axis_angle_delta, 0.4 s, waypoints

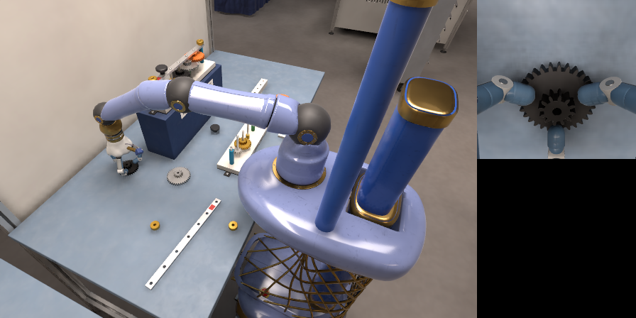R 682 124 11, 0 0 -100, 46 89 0, 45, tips 0 -31 133, 27 15 132, -27 15 133. Base. Camera -44 604 822, 32 -62 -71, -89 -45 0

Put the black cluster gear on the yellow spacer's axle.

gripper: 3.1; thumb: 0.0 0.8 0.0; index: -0.7 -0.4 0.0; middle: 0.7 -0.4 0.0
base: 0.0 0.1 0.0
